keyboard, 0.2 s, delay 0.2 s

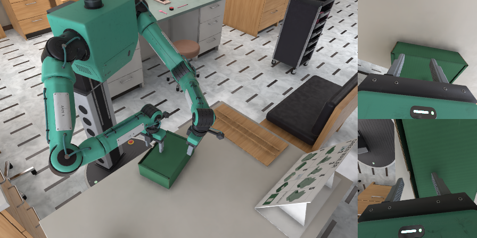R -111 926 773, 0 100 0, 87 0 -50, 66. L 69 888 736, -15 98 8, -49 0 -87, 60. Base. Camera 1014, 0 69 72, 100 -1 0

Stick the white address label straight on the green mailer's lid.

R> a14 r13 s39 k9 l15 x16 L> a16 r5 w12 k1 l3 x20
